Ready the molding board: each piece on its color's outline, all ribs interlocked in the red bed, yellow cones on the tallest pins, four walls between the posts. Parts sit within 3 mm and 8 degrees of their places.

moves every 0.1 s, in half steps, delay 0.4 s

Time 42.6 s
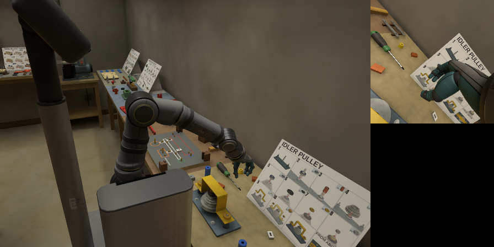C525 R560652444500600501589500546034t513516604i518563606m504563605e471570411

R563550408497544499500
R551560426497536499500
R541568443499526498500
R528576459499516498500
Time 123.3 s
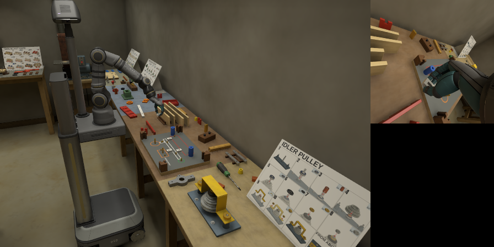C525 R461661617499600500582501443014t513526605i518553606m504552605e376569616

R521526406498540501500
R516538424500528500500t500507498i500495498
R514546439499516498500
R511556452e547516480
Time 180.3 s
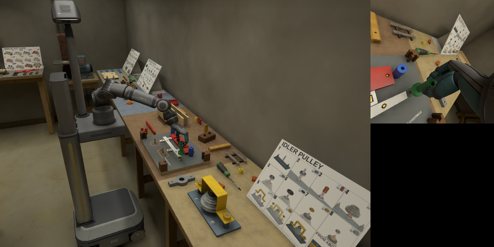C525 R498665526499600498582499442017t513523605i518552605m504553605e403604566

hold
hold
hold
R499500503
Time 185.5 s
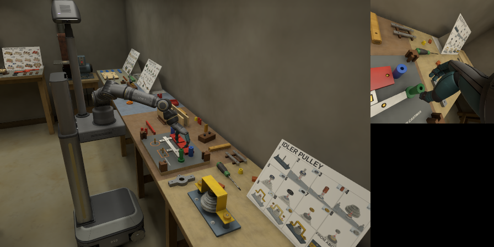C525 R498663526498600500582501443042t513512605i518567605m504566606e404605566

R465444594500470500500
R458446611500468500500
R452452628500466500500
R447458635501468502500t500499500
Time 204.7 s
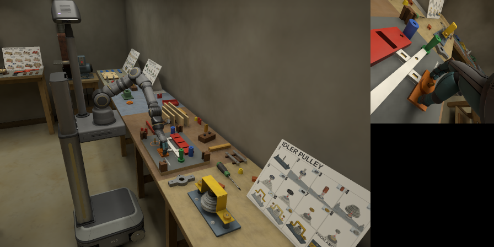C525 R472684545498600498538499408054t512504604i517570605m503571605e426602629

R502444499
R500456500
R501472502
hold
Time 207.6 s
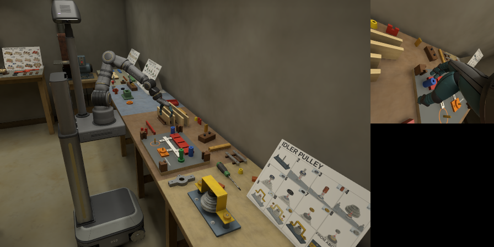C525 R471661620500600497593499464059t512503605i518575605m503575605e380581651

R445502642503454501500t500499500i500501500
R440502638503454501500t500499500i500501500m500501500
R433500633500456500500
R428500629501456502500t500499500i500501500m500501500
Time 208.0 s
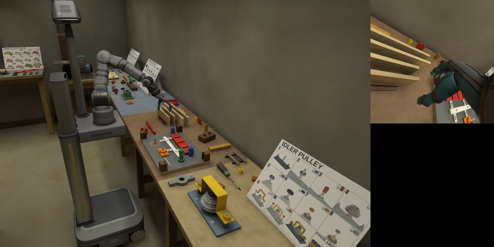C525 R466662643500600497599500487061t512502605i518576606m503576605e370581652

R422500626501456502500i500501500
R415500624503456501500t500498500i500502500m500502500
R410500620503458501500i500501500
R406500618503458501500i500501500
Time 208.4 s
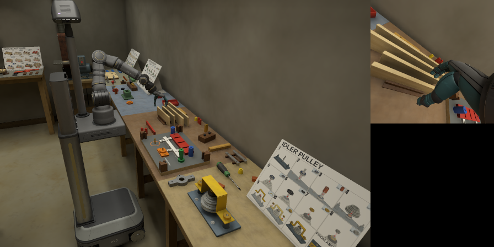C525 R457662665501600498599500511063t512501605i518577606m503577605e362580651

R404500614501458502500e464506490
R401500614501458502500t500499500i500501500m500501500
R401500611501458502500
R401500614501458502500i500501500m500501500
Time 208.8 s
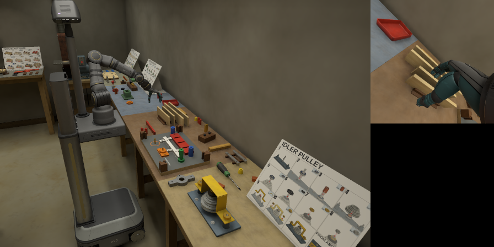C525 R444662684501600498594500534067t512499605i518579606m503579605e355580648

R403500613501458502500
R401500611501458502500t500499500i500501500m501501500
R400500612501458502500
R400500612503458501500i500501500m500502500
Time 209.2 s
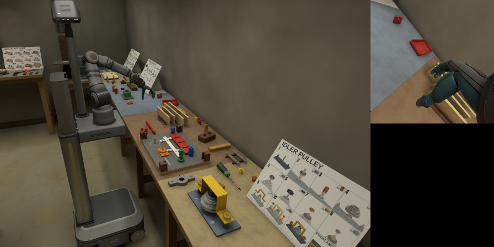C525 R429662702501600499584500554069t512498605i518580606m503580605e350581647

R400500612503458501500e494522526
R400500609503458501500t501499500i500501500
R402504608501458502500m500501500
R409512604501458502500i500501500
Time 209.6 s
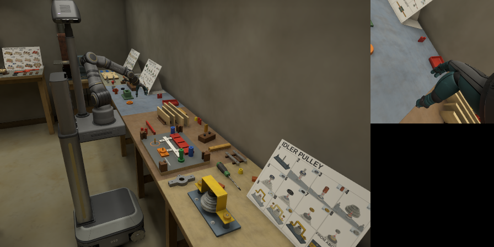C525 R414662720501600499570500572070t512497605i518581606m504580605e348583648

R420528591501464502500
R434542574501474502500
R449558557503484501500
R460568544
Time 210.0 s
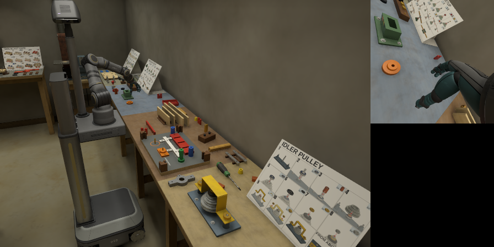C525 R398663738501600500552500585073t513497605i518582606m503582605e347587653

R471576532e490550536
R480576524
R485564517
R491548511500500500500
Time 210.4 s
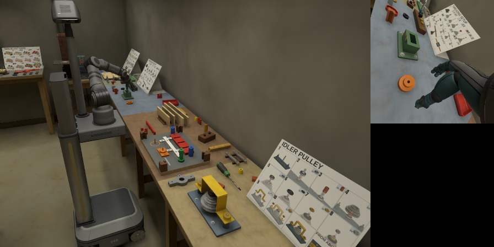C525 R387667750501600499538500592074t513496605i518583606m503582605e348593659

R496528505
hold
hold
hold
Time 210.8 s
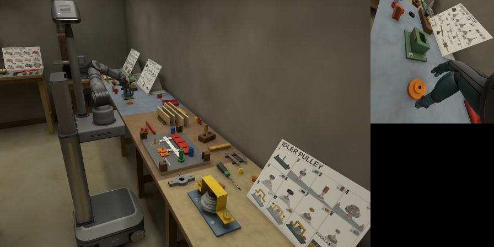C525 R382680755501600500536499593074t513496605i518583606m503582605e347600665

R502500499
hold
R502500499
R504508499
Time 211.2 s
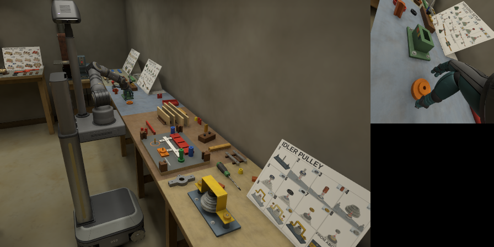C525 R381683756501600500536499593074t513496605i518583606m503582605e347602666

R507518500
R508526502
R508530502
R507528500
R504528499
R503524498
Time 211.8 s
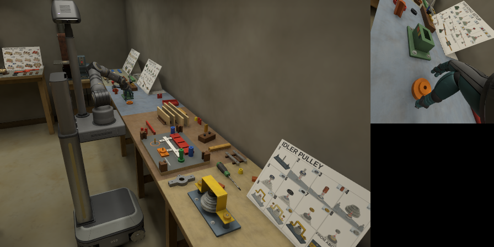C525 R381684756501600500536500593074t513496605i518583606m503582605e347602666

R502522499
R502516499
R502508499
hold
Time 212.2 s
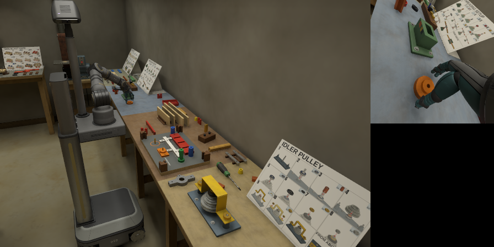C525 R382689756501600500536499593074t513496605i518583606m503582605e348604668

Rt500502500i500498500m500498500
Rt500504500i500496500m500495500
Rt500504500i500496500
Rt500504500i500496500m500495500
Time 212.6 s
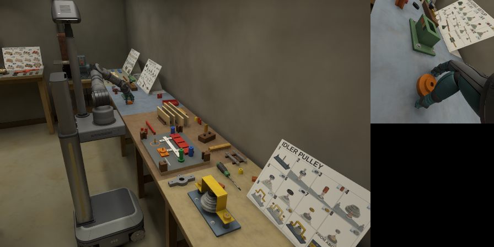C525 R382692756501600500536499593074t513496605i518583606m503582605e349605669

Rt500504500i500496500m500495500
Rt500504500i500496500m500495500
Rt500504500i500496500m500495500
Rt500504500i500496500m500495500
Rt500504500i500496500m500495500
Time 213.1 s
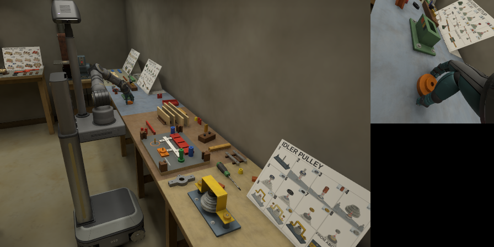C525 R382692756501600500536499593064t513501605i518578606m503577605e349605669

Rt500504500i500496500m500495500
Rt500499500i500496500m500500499
Ri500496500m500501500
Rt499502500i500499500m500499500
Rt500508500i500498500m500497500
Rt500512500i499496500m500495500
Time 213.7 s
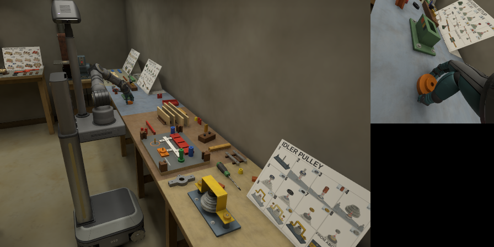C525 R382692756501600500536499593052t513505605i518571606m503571606e349605669

hold
Ri500494499m500496499
hold
hold
hold
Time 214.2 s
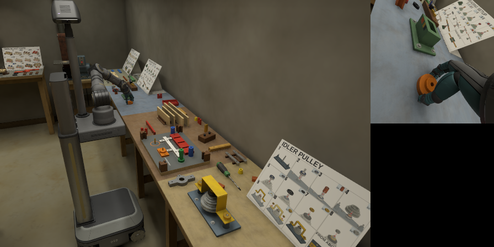C525 R382692756501600500536499593051t513506605i518570606m503570605e349605669

R503498498
hold
hold
hold
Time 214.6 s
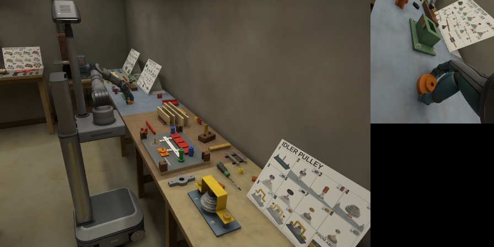C525 R382692756501600500536499593051t513506605i518569605m503570605e349605669

R503486498
R505472497
R505448497
R508426494
R512402489
R521386481500502500500e492450464
